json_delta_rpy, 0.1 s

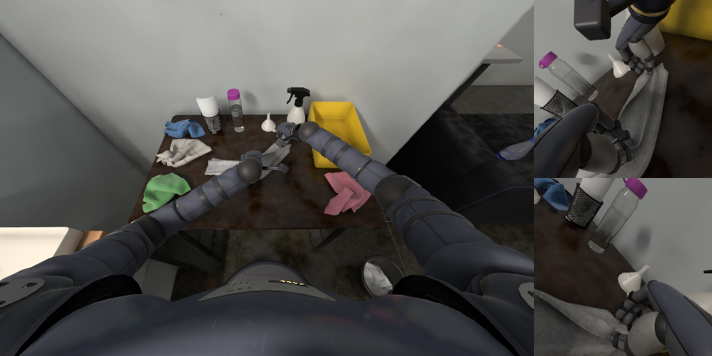R 692 -63 709, 18 10 -98, 87 45 21, 18, tips 15 30 125, 21 63 125, 4 63 125, -13 64 121, -27 66 109. L 539 39 707, 14 0 -99, -99 -3 -14, 0, tips 15 -38 125, 23 -52 126, 4 -50 126, -13 -47 122, -28 -49 110. Base. Head 0 57. Camera 120 0 1300, 54 0 -84, 0 -100 0

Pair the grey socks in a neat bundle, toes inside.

{"left": {"position": {"x": -2.4, "y": -0.5, "z": 2.6}, "rotation": {"roll": 0.0, "pitch": 0.0, "yaw": 0.2}}}
